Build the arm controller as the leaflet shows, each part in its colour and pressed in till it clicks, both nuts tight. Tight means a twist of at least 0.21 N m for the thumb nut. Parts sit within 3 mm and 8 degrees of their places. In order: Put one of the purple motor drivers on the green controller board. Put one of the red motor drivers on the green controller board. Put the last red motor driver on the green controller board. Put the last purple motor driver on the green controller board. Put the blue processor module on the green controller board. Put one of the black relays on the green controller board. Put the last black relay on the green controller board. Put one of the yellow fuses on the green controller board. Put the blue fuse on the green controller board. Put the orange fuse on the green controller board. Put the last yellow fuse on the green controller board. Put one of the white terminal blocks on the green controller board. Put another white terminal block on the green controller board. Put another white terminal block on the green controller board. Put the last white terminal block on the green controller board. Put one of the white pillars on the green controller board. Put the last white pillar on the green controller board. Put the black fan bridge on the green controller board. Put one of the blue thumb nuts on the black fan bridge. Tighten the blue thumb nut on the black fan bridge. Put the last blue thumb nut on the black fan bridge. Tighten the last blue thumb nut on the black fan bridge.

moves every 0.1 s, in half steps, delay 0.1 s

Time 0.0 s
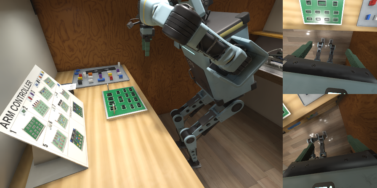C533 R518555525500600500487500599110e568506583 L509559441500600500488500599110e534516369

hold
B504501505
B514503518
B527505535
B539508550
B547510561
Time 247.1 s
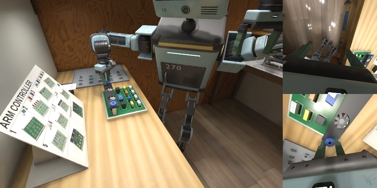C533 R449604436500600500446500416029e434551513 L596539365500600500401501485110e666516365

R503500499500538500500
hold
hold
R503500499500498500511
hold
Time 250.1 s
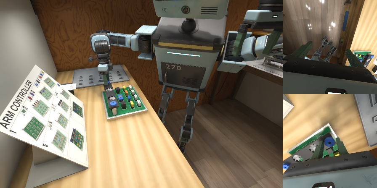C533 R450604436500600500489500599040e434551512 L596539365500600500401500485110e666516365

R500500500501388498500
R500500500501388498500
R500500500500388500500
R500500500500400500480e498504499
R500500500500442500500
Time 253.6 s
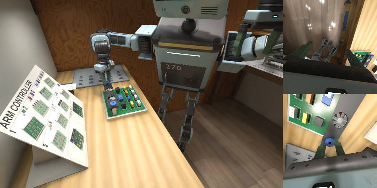C533 R450604436500600500438500421029e434550513 L596539365500600500401501485110e666516365

R503500499500520500500
hold
hold
R503500499500498500511
hold
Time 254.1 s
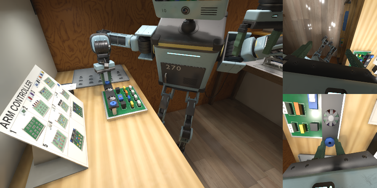C533 R450604436500600500419500441029e434551512 L596539365500600500401500485110e666517365

hold
hold
R499500502500488500500
R500500500500448500500
R500500500500408500500
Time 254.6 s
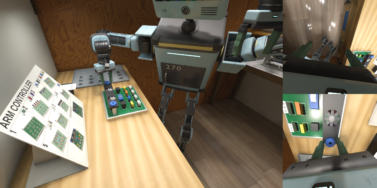C533 R450604436500600500422500438040e434551512 L596539365500600500401500485110e666517365

R500500500500392500500
R500500500501390498500
R500500500501388498500
R500500500500388500500e497506501
R500500500500388500500
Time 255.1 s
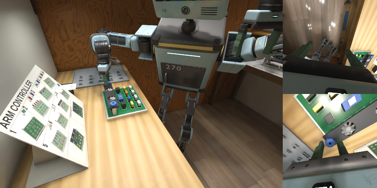C533 R450604436500600500507500400040e434551512 L596539365500600500401500485110e666517365

R498500499500388500500
R500502500501388498500
R500500500501388498500
R500500500500388500500
R500500500500388500500
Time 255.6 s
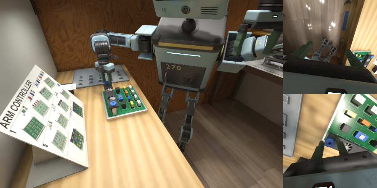C533 R450604436500600500590500457040e434551512 L596539365500600500401500485110e666516365

R500500500501388498500
R500500500501388498500e498504499
R500500500498388499500
R500500500498388499500
R500500500501388498500
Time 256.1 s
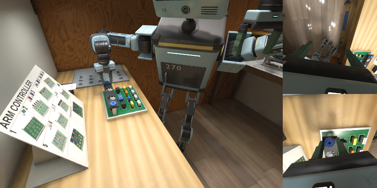C533 R450604436500600500581500558040e434551512 L596539365500600500401500485110e666516365

R500500500501388498500
R500500500500388500500e498506499
R500500500500388500500
R500500500500388500500
R500500500501390498500
